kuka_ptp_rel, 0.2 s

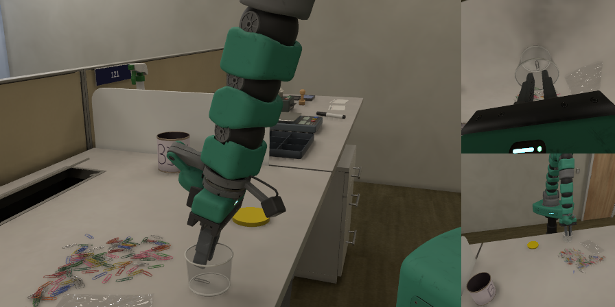R joints -45 10 0 34 27 0 -27, 358 332 51, 19 20 -96, -71 71 1, 17. Torso joints 355. Camera -231 567 401, 87 -41 -28, -43 -90 0

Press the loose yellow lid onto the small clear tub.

PTP_REL {A1 2.17, A2 -1.54, A3 -2.18, A4 -0.39, A5 0.87, A6 2.33, A7 1.62}
GRIP(56.9)
